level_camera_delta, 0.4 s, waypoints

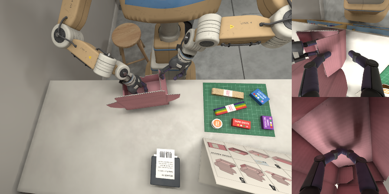R -116 755 289, 32 94 -13, 38 0 93, 0, tips 0 -3 144, 0 6 145. L 18 662 335, -39 91 -12, 92 40 6, 46, tips 0 30 146, 0 -33 147. Base. Camera 1573, -14 93 34, 99 15 0

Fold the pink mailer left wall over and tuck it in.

R501505501501500500500t500528480i500458468 L477509497494499492502t500501500i500498500 B500500500
